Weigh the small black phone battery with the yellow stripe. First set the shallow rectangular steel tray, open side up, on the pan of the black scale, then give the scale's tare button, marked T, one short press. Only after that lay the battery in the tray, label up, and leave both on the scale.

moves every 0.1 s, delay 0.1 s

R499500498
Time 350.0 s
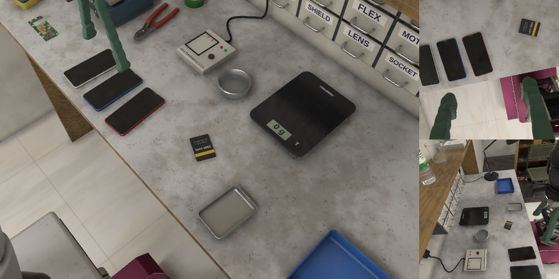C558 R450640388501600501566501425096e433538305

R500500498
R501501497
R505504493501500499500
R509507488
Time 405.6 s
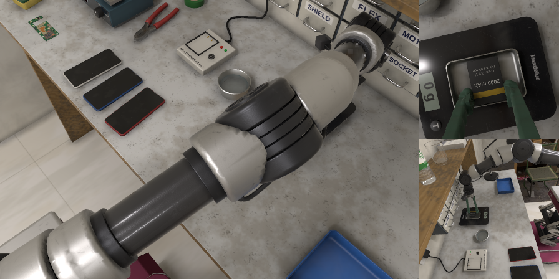C558 R560695394488597519577497564045e512603315

R497500498
R497501498
hold
R497500497
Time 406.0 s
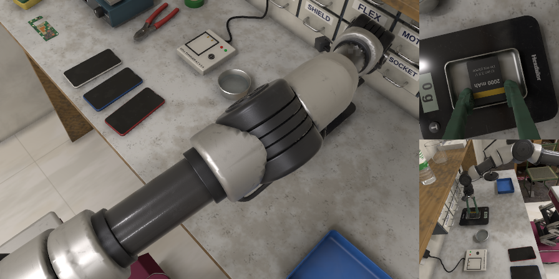C558 R560696394488597519577497564045e512604315

R497498498
hold
R497499498
hold
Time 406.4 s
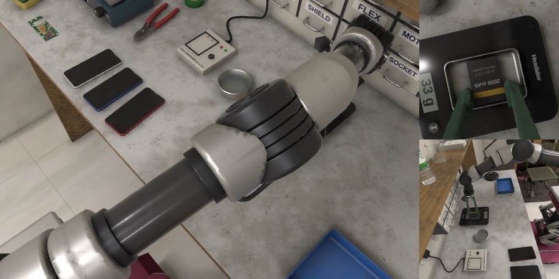C558 R560696394488597519577497564045e512604315

hold
hold
R497498497500500500507
hold
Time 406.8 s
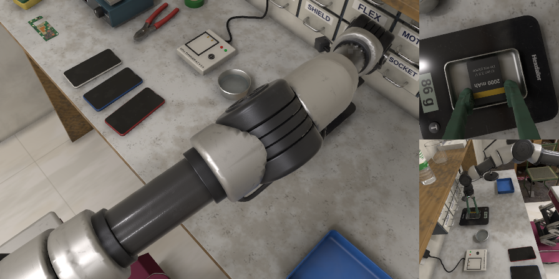C558 R560696394488597519577497564045e512604315

R496498498500499500515
hold
R497499498501500500491
hold
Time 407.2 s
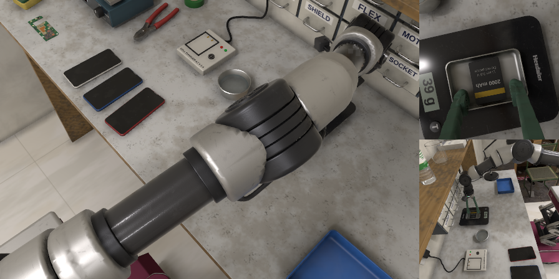C558 R559696394488598518576498565060e512604316

hold
hold
R497499498500500500504
hold
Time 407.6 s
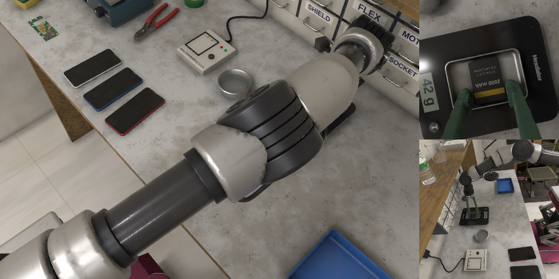C558 R560696394488597519576497565049e512604315

hold
hold
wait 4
R497495498
R497493498
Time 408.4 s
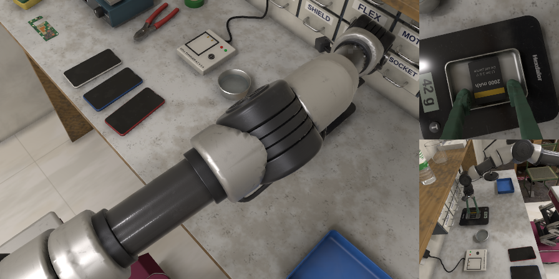C558 R560696394487597519576498565053e512605315

R497491498
R496491498
R496491498
R495491497
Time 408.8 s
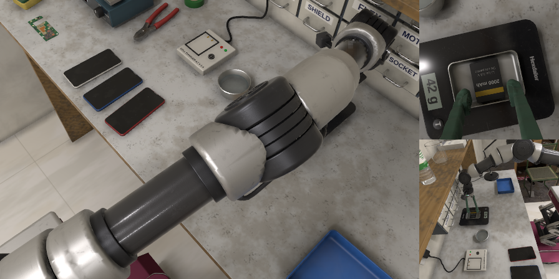C558 R559692394487597519576497565053e512603315

R493492496
R491492495500500499504
R487492495
R483491494500500500510
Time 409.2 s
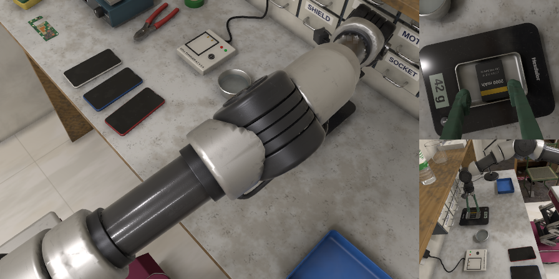C558 R557689393488598519576497565057e511599314

R479489494
R474487492500500500509
R468484490
R465482488500500500510
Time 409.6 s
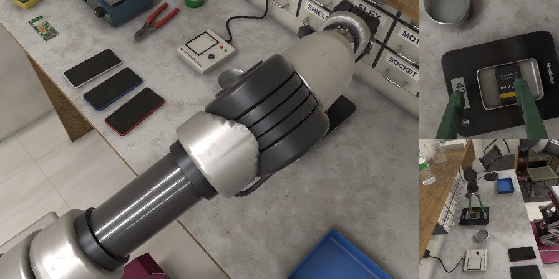C558 R548685391488598519576497564074e509588309

R463482489
R463482490500500501511
R463482489
R464482488
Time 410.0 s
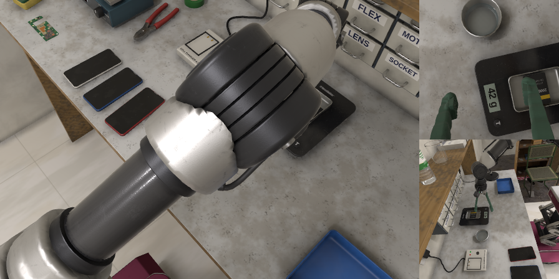C558 R532678387489598519577496564094e502573304

R466483489
R469485491
R475489492
R480491494
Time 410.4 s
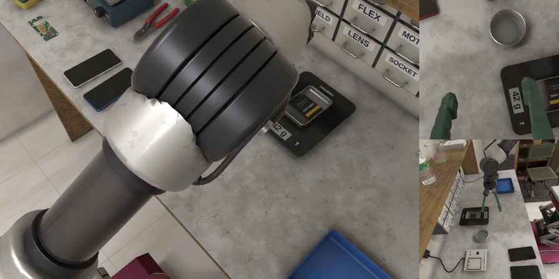C558 R519671383489598519577496564094e494562299

R485493495
R490495496
R495498497
R498499498
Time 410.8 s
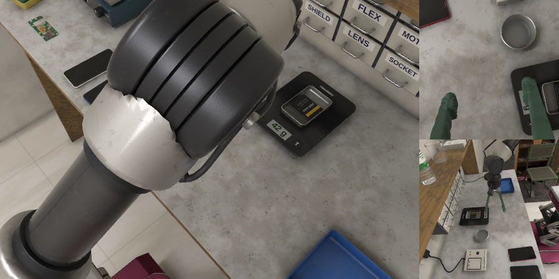C558 R513669381488598519576497564094e491558297

hold
hold
hold
hold
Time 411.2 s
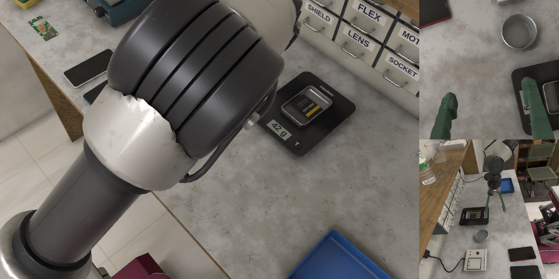C558 R513669381488598519576497564094e491558297

hold
hold
hold
hold
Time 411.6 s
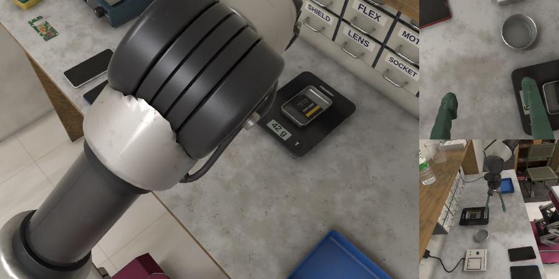C558 R513669381488598519576497564094e491558297

done
